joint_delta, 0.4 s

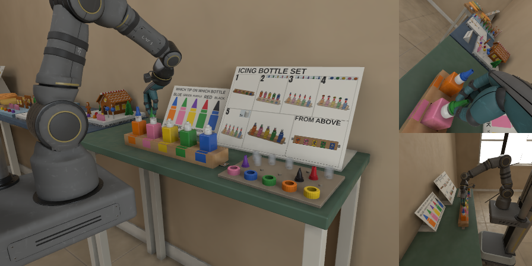R joints 0 11 14 108 40 57 -95, 412 191 132, 0 0 -100, 3 100 0, 6, tips 13 30 104, 20 49 105, 6 48 105. Torso joints 509. Base. Camera -98 -661 329, 62 74 -28, 76 -65 -4

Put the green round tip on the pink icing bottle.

R500504500505503493493504t500497500i500502500m500503500 B500500500
